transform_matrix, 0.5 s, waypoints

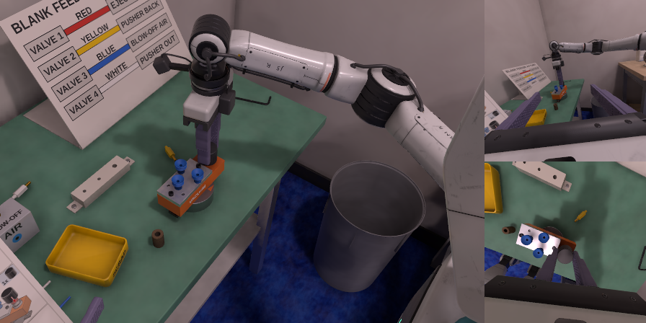R 589 -231 943, 0 0 -100, 31 -95 0, 37. L 394 123 1045, 39 -92 -7, -92 -39 -3, 128. Camera 200 251 1602, 36 -57 -74, -80 -60 7
right matrix: 0.950 0.313 -0.002 0.589 0.313 -0.950 -0.002 -0.231 -0.002 0.002 -1.000 0.943; gripper: 0.037
left matrix: -0.005 -0.921 0.389 0.394 -0.078 -0.388 -0.918 0.123 0.997 -0.035 -0.070 1.045; gripper: 0.128

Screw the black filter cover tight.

right matrix: 0.706 -0.709 0.001 0.591 -0.709 -0.706 0.005 -0.231 -0.003 -0.004 -1.000 0.943; gripper: 0.031
left matrix: -0.004 -0.921 0.389 0.395 -0.079 -0.388 -0.918 0.123 0.997 -0.035 -0.071 1.045
